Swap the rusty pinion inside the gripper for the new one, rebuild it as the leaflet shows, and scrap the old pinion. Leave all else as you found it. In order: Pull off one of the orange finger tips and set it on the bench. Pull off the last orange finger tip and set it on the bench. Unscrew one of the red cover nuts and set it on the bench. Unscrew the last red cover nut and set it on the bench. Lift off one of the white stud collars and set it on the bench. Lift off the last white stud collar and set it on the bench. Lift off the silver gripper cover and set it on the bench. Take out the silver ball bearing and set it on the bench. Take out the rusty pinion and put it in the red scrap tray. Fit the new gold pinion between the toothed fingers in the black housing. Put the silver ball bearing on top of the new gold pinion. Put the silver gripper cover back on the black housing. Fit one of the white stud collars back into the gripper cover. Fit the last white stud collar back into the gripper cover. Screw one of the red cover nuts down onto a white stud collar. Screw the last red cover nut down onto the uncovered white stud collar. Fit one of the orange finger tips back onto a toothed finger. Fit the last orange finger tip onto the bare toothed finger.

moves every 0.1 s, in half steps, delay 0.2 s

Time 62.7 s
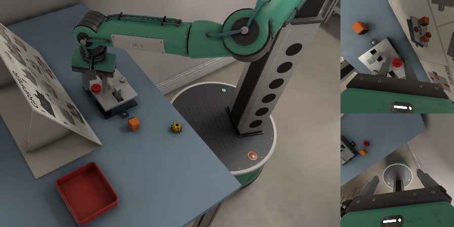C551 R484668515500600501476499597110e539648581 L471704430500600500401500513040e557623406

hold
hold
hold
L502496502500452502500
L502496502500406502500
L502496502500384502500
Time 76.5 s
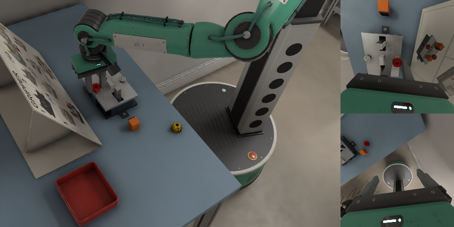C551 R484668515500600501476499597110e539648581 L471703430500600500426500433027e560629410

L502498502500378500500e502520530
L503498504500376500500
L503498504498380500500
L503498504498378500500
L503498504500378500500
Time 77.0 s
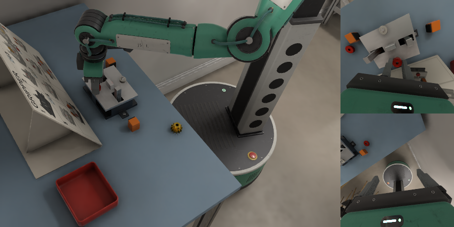C551 R484668515500600501476499597110e539648581 L470703430500600500527500404027e563635419

L503498504500378500500
L505498503500378500500
L505498503500378500500
L505498503498378500500e495512546
L505498503498378500500
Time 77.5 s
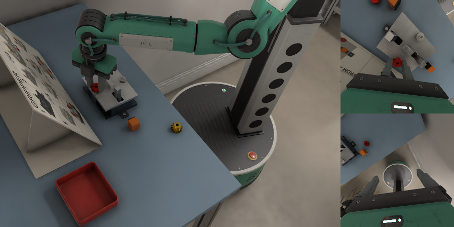C551 R484668515500600501476499597110e539648581 L470703430500600500598500480027e564641431

L505500503500378500500
L505500503500386500500
L505500505500426500500
L505500505500470500510
hold
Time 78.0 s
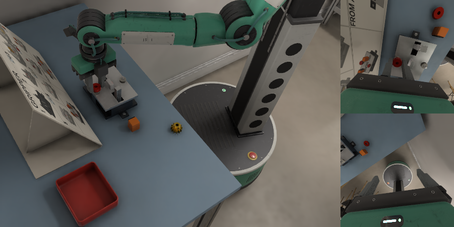C551 R484668515500600501476499597110e539648581 L470703430500600500566500575027e563644443

hold
hold
L500496500500510500500
L500496500500550500500
L500498500500594500500e502490451
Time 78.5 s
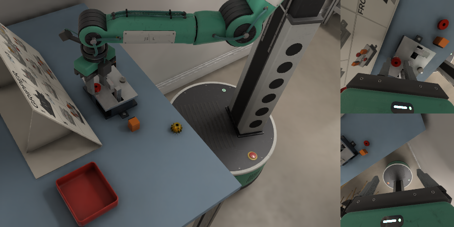C551 R484668515500600501476499597110e539648581 L471703430500600500562500578037e563644443

L502498500500618500500
L504498497502624500500
L502496500502622500500
L500496502502620500500
L500498502502620500500
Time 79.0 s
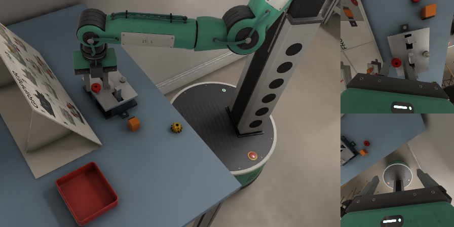C551 R484668515500600501476499597110e539648581 L471703430500600500600500501037e564641430

L502498500502624500500e492474451
L502498500500622500500
L502496500500622500500
L500496502502622500500
L502496502502624500500
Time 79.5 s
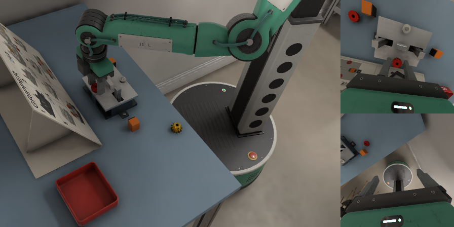C551 R484668515500600501476499597110e539648581 L471703430500600499547500412037e563635418

L502498500500624500500
L502498500500624500500
L500496502500622500500
L502496502500622498500
L500496502500622498500
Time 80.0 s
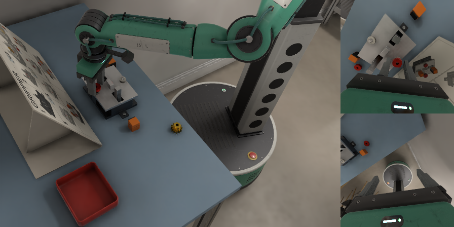C551 R484668515500600501476499597110e539648581 L471703430500600500442500419037e560629410

L502498500500622500500
L502498502502622500500
L502496502500622500500
L500496500500622500500
L500498502500622500500e479470486
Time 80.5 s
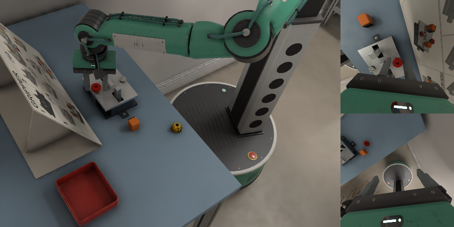C551 R484668515500600501476499597110e539648581 L471703430500600500401500516037e557622404

L500498502500622500500
L502496502500622500500
L502496502500622498500
L502498502500616498464
L500496502500574500500
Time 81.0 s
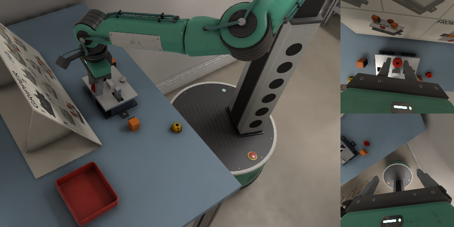C551 R484668515500600501476499597110e539648581 L471703430500600500469500595037e554616400

L502498502500528500500
hold
hold
hold
L502496500500450500500
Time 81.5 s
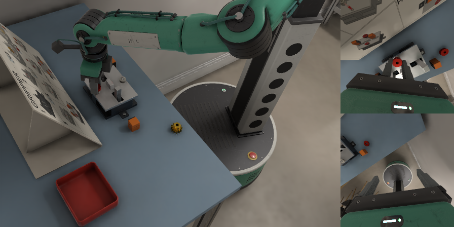C551 R484668515500600501476499597110e539648581 L471703430500600500513500599026e553614400

L502496502500402502500
L502496502500378502500
L502496502500376500500
L502496502500378500500
L502498502500376500500
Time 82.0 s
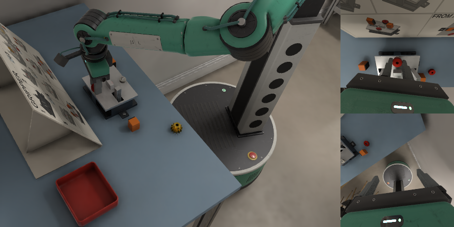C551 R484668515500600501476499597110e539648581 L471703430500600500440500580026e555618402

L502498502500378500500
L502498502498378502500
L502498502498378500500
L502498502500378500500e504520520
L502498502500376502500
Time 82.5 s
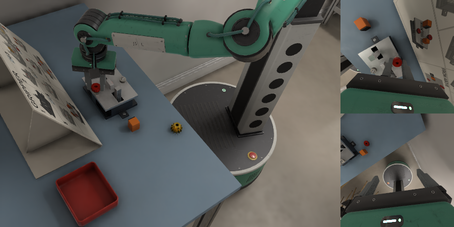C551 R484668515500600501476499597110e539648581 L470703430500600500402500482026e558625407

L504498501500378502500
L504498501500378502500
L504498501500378500500
L504498501500376500500
L504498501498378500500
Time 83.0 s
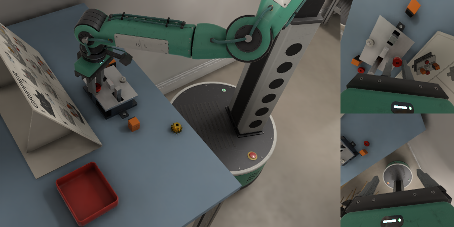C551 R484668515500600501476499597110e539649581 L470703430500600500472500404026e561631412

L505498503500378500500
L505498503500378500500
L505498503500378500500
L505498503500378500500e498516541
L505498503500378500500
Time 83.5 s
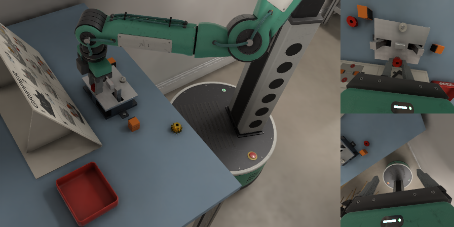C551 R484668515500600501476499597110e539649581 L470703430500600500573500431026e563638422

L505498503500378500500
L505498503500378500500
L505498505500378500500
L505498505500380500500
L505498505500388500500e489508547
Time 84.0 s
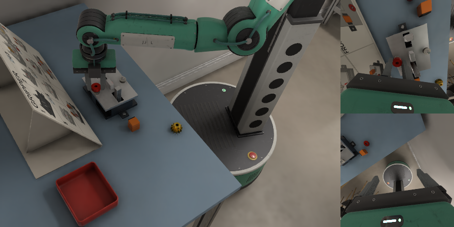C551 R484668515500600501476499597110e539648581 L470703430500600500594500534026e564642435

L505498505500426500500
L505498505500470500510
hold
L503498504
hold
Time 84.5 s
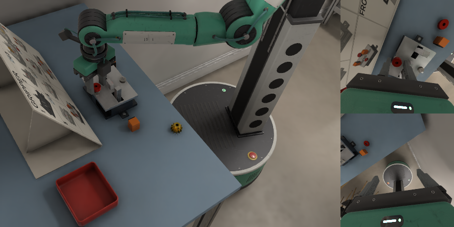C551 R484668515500600501476499597110e539648581 L471703430500600500562500578036e564644442

L498498500500510500500
L500498500500550500500
L502496500500594500500
L502496500500616500500
L502498500500622500500e496480444
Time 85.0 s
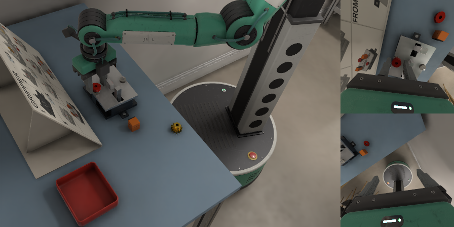C551 R484668515500600500476499597110e539648581 L471703430500600500585500553036e564643438

L502498500500622500500
L502498500502624500500
L500498502502622498500
L500496502502624498500
L502496502500622500500
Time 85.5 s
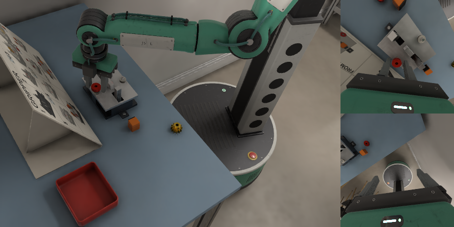C551 R484668515500600501476499597110e539648581 L471703430500600500586500448036e563638425

L502498500500622500500
L502498500502622500500
L502496500502622500500e484470462
L502496500500622500500
L500496502500622500500
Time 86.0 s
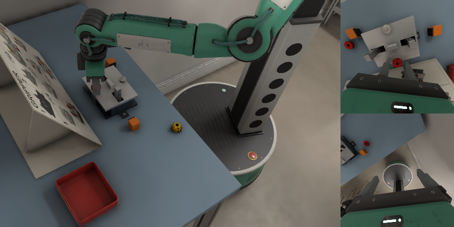C551 R484668515500600501476499597110e539648581 L471703430500600500492500400036e562632414

L501498504500622498500
L502496502500622498500
L502498502502620500500
L500496500502620500500
L502498502500622500500
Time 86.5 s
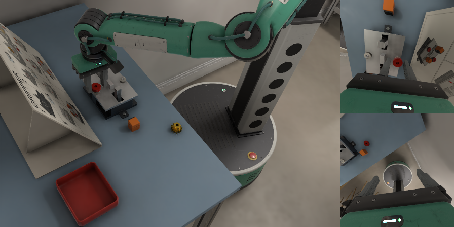C551 R484668515500600501476499597110e539648581 L471703430500600500407500462036e559625407

L500496502500622500500
L502498502500624500500
L500496502500622500500
L502496502500622500500
L502496500500622500500
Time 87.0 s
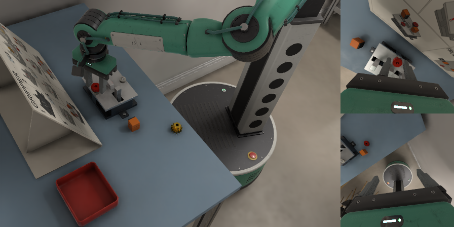C551 R484668515500600501476499597110e539648581 L471703430500600500425500566036e556619402

L500498500500624500500
L500498502500614498464
L501496504500572500500
hold
L502496500500504500500
